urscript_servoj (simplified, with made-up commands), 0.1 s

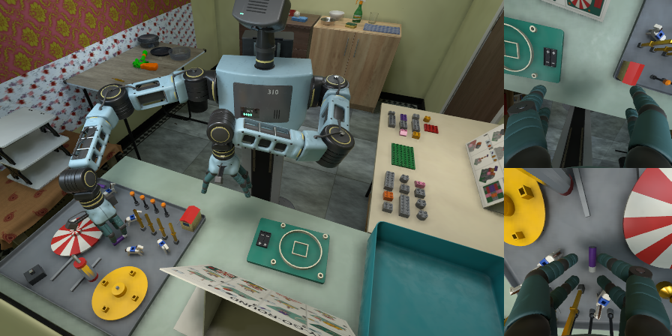R joints 83 70 -96 79 98 -70 127, 509 -434 836, 9 16 -98, -51 -84 -18, 26, tips 19 -21 131, 19 21 131, -19 21 131, -19 -21 131. L joints 84 0 -73 86 -97 106 -6, 404 -80 982, 0 0 -100, 0 -100 0, 112, tips 19 66 131, 19 -66 131, -19 -66 131, -19 66 131. Torso joints 653. Base. Camera 932 52 1575, -72 -8 -69, -11 99 1
right: servoj([1.4471, 1.2247, -1.6776, 1.3765, 1.7190, -1.2265, 2.2253])
right: rq_move(195)
right: set_thumb([0.019, -0.021, 0.131])
right: set_index([0.019, 0.021, 0.131])
right: set_middle([-0.019, 0.021, 0.131])
right: set_ring([-0.019, -0.021, 0.131])
left: servoj([1.4737, 0.0049, -1.2794, 1.5063, -1.6919, 1.8533, -0.1011])
left: rq_move(0)
left: set_thumb([0.019, 0.066, 0.131])
left: set_index([0.019, -0.066, 0.131])
left: set_middle([-0.019, -0.066, 0.131])
left: set_ring([-0.019, 0.066, 0.131])
set_torso([0.653])
set_base([0.000, 0.000, 0.0000])

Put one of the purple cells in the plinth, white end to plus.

right: servoj([1.4079, 1.2043, -1.6899, 1.3558, 1.7121, -1.1856, 2.2304])
right: set_thumb([0.019, -0.022, 0.131])
set_base([0.000, 0.000, -0.0001])
